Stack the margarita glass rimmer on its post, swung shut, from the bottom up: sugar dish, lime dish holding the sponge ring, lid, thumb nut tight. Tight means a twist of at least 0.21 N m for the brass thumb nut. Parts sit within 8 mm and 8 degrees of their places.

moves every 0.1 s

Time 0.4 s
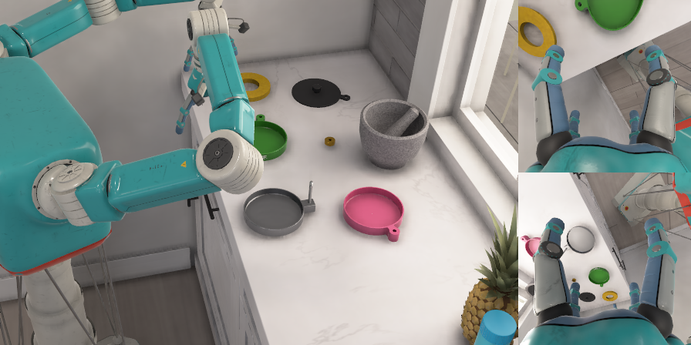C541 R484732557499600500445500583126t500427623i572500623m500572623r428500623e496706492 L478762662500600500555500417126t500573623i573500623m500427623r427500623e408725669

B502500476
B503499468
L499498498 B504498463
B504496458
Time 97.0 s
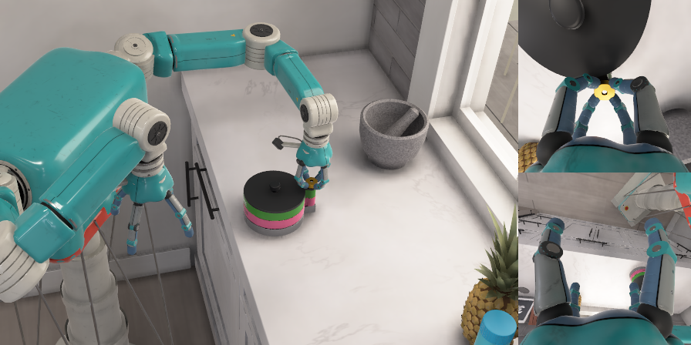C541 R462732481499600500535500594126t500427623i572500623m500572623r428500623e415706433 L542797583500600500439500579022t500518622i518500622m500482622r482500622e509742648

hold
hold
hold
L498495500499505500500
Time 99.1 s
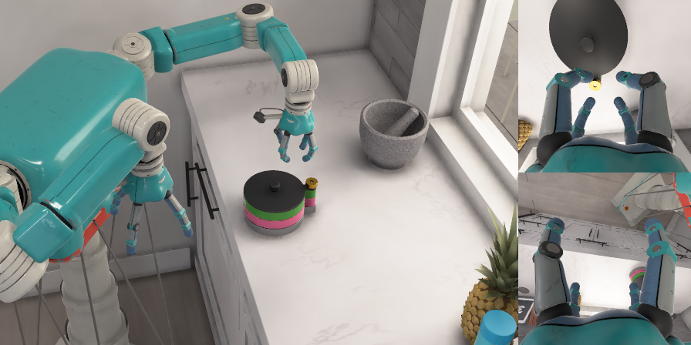C541 R461732481500600500535500594126t500427623i572500623m500572623r428500623e415706433 L530776588501600499420501560048t500531623i530500623m500470623r470500623e506731657

L486486507501489501500r498500500
L492491503500494501500r499500500
hold
hold
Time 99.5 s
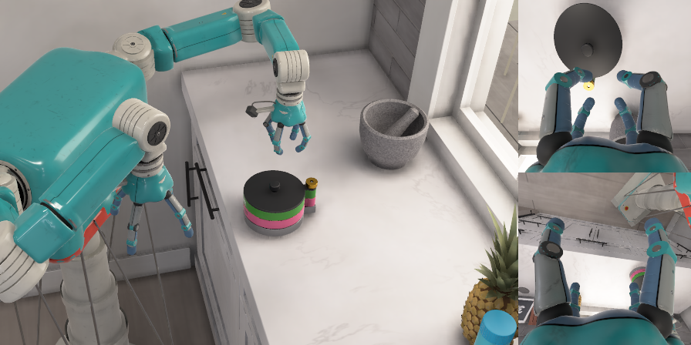C541 R462732481499600500535500594126t500427623i572500623m500572623r428500623e415706433 L526773590500600499413500550050t500532623i531500623m500469623r469500623e505729659

hold
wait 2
L499499501
L499500501
hold
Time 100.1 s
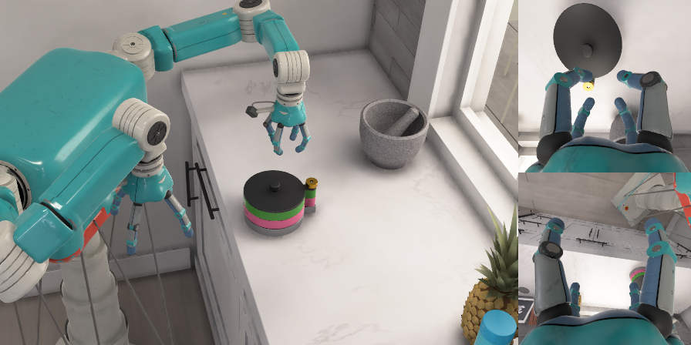C541 R462732481500600500535500594126t500427623i572500623m500572623r428500623e415706433 L526773590500600499414500550050t500532623i531500623m500469623r469500623e505730659

hold
hold
hold
hold
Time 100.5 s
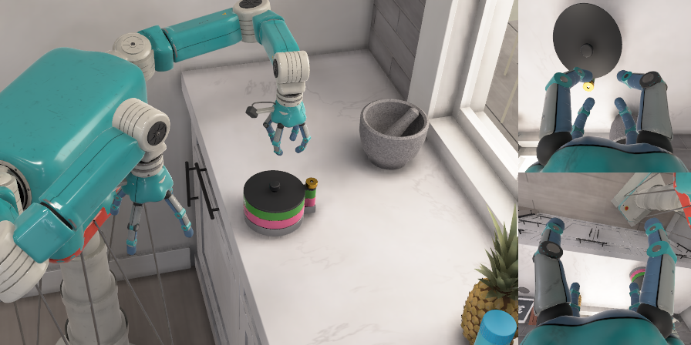C541 R462732481500600500535500594126t500427623i572500623m500572623r428500623e415706433 L526773590500600500414500550050t500532623i531500623m500469623r469500623e505730659

hold
hold
hold
hold
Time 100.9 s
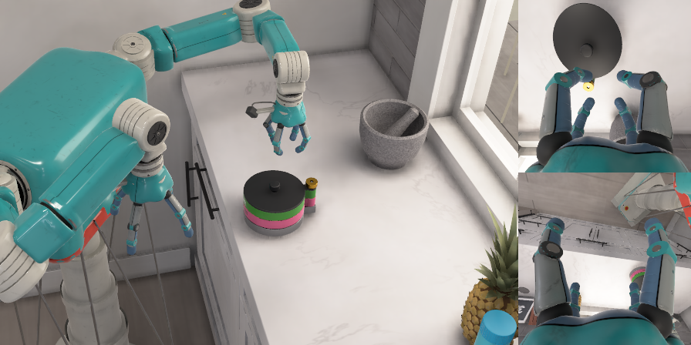C541 R462732481500600500535500594126t500427623i572500623m500572623r428500623e415706433 L526773590500600499414500550050t500532623i531500623m500469623r469500623e505730659

done
